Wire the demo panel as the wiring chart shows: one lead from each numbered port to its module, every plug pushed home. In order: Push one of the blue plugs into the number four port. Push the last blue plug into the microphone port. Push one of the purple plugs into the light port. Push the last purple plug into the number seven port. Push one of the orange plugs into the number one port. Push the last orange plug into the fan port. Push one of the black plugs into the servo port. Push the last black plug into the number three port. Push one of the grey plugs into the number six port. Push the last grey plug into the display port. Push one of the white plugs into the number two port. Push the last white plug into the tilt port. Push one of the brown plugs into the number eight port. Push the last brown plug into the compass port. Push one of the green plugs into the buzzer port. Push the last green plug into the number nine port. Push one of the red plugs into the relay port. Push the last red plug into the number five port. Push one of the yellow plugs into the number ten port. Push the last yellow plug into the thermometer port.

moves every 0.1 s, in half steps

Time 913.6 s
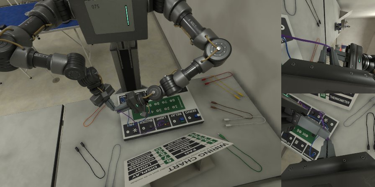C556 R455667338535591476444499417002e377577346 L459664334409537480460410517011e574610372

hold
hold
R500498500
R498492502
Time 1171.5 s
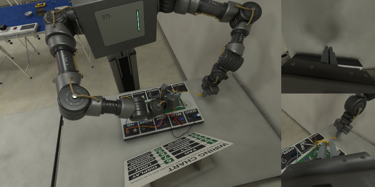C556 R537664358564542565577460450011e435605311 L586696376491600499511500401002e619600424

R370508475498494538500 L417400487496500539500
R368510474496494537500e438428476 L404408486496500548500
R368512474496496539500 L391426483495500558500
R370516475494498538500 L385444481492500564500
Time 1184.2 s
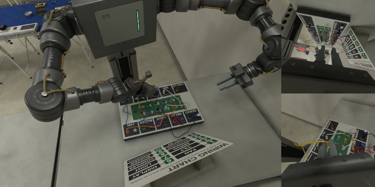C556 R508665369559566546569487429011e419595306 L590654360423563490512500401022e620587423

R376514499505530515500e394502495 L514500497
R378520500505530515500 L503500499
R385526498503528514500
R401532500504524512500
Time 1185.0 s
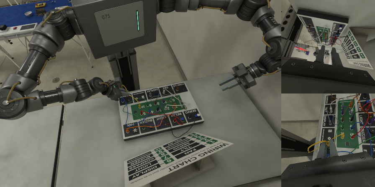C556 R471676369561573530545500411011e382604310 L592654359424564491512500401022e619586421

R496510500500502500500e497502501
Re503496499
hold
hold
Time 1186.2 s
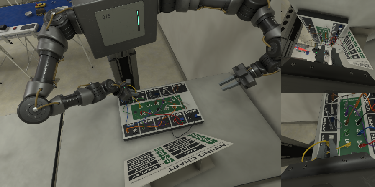C556 R482687375562573531544501410011e396616311 L592655359424564491512500401022e619586421

R500542500e498528512
R500532500
R500526500
R498530499
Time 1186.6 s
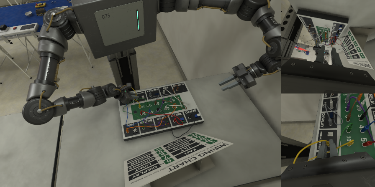C556 R482694375562572531544500410011e395621313 L592654359424564491512500401022e619586421

R500526500
R500524500
hold
hold
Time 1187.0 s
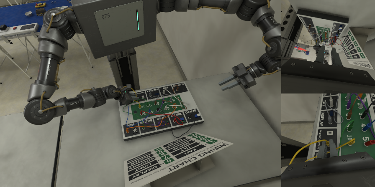C556 R482696375563572531544500410011e394623314 L592654359424564491512500401022e619586421

R500510500
R500504500
hold
R500502500
hold
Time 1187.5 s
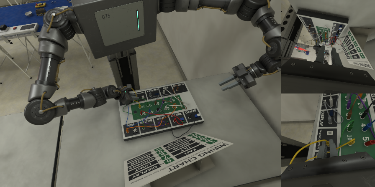C556 R482696375562572531544500410011e395623313 L592654359424564491512500401022e619586421

hold
R500500500500500500500
hold
hold
hold
R500500500500500500516
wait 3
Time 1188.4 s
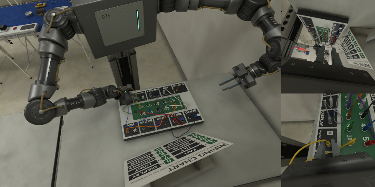C556 R482696375562572531544500410027e394623313 L592654359424564491512500401022e619586421

hold
R496496499
R491492496499500502500
R480478490498500506500
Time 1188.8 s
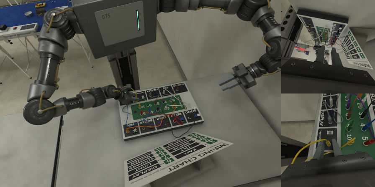C556 R482695374562573531544500410027e394622313 L592654359424564491512500401022e619586421

R470460484496500511500
R459440478490498520500
R451426470487498527500e552366460
R449420454484496530500
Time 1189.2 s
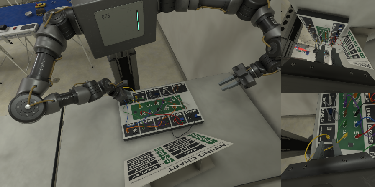C556 R474684370552581526544501410027e397604307 L592654359424564491512500401022e619586421

R449420439483490532500
R450428420485484527500
R450436403488476521500
R450448392490470515500e431418518
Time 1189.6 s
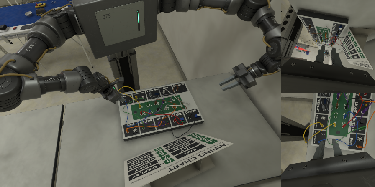C556 R463668354534592521554500416027e397573306 L592655359424564491512500401022e619586421

R450454386490466513500e436438520
R451460382490464513500e452446520
R452464380488462515500e472452517
R453470379487462512500e476476512
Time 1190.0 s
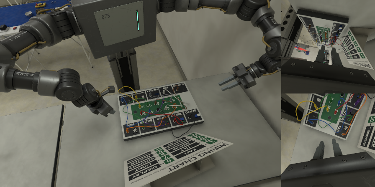C556 R453660330520596521573500432027e386562310 L592655359424564491512500401022e619586421

R452476376487460512500e489484506
R452484387487464510500e500482504
R458488400488468508500e509478504
R469492426489476506500
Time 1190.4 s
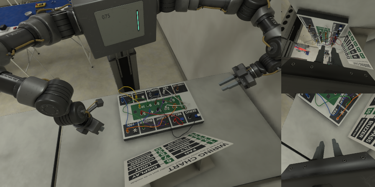C556 R443656307509598517588500453027e385558311 L592654359424564491512500401022e619586421

R481494450492484503500
R490496475495492502500
R495498492
hold
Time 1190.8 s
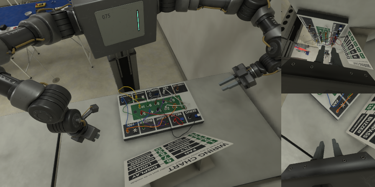C556 R441655300506599514591500459027e386557311 L592654359424564491512500401022e619586421

hold
hold
hold
hold
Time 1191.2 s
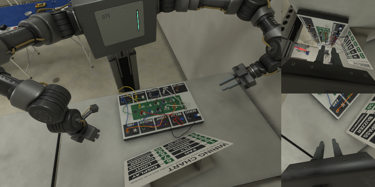C556 R441655300506599513591500459027e386556311 L592654359424564491512500401022e619586421

hold
hold
hold
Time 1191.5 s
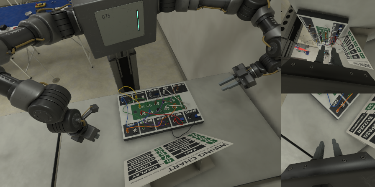C556 R441655300506599513591500459027e386556311 L592654359424564491512500401022e619586421

hold
hold
R500500500
done
